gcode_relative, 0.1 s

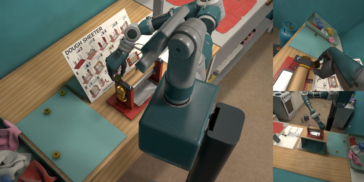R 389 -289 194, 0 0 -100, 44 90 0, 15, tips 16 26 124, 15 67 125, 7 45 70, -10 42 62, -22 41 56. Base. Camera -39 460 1220, 25 -55 -80, -91 -41 0

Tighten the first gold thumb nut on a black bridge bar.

G91 G1 X0.0 Y0.0 Z0.0 A0.0 B0.0 C0.0 S19.1
M100 (thumb) -3.9 0.1 0.0
M100 (index) 3.3 -0.3 0.1
